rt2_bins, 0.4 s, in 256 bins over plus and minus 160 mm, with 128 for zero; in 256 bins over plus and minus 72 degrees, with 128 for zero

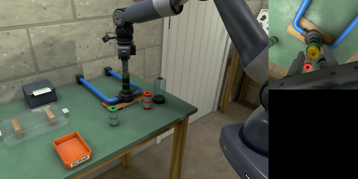R 433 -426 953, 0 1 -100, -23 -97 -1, 45. Base. Camera 555 407 1305, -17 -87 -47, -98 19 -1

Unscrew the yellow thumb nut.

0 128 128 127 127 128 97 255 128 128 128
